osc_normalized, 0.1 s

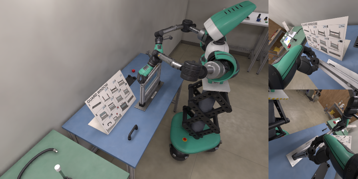R 437 -83 1027, 0 -1 -100, -22 98 -1, 25, tips 14 27 124, 24 68 125, 6 66 125, -10 41 58, -21 41 53. L 518 237 1027, -1 0 -100, -73 -68 0, 25, tips 16 -27 124, 24 -68 125, 6 -66 125, -10 -41 58, -22 -41 53. Base. Camera 330 1205 1791, 19 -73 -65, -97 -25 -1

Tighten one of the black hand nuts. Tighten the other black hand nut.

[-0.002, -0.001, 0.000, -0.004, -0.001, -0.271, 0.78, 0.000, 0.000, 0.000, 0.000, 0.000, 0.000, 0.000, 0.000, 0.000, 0.001, 0.004, -0.009, -0.001, 0.007, -0.004, -0.005, 0.002, -0.001, -0.002, 0.002, -0.285, 0.78, 0.000, 0.000, 0.000, 0.000, 0.000, 0.000, 0.000, 0.000, 0.000, 0.000, 0.000, 0.000, 0.000, 0.000, 0.000, 0.000, 0.000, 0.000]
